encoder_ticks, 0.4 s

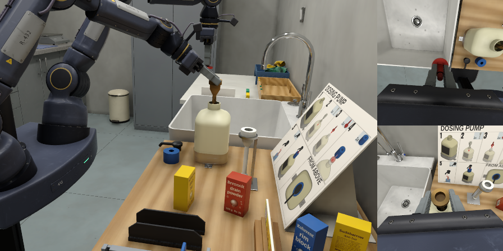R joints -65 56 -18 70 -50 39 72, 539 242 266, 78 17 -61, 21 -98 0, 39. L joints 7 24 -15 61 -13 89 -20, 490 434 293, 0 0 -100, 0 -100 0, 14. Torso joints 505. Base. Camera 618 -718 454, -15 93 -34, 98 17 3
1311,2683,1847,2847,1474,2491,2872,39,2123,2317,1881,2741,1897,3061,1816,14,505,0,0,2048

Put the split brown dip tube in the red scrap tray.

1323,2654,1881,2783,1509,2563,2789,1,2123,2317,1881,2741,1897,3061,1815,0,505,0,0,2048
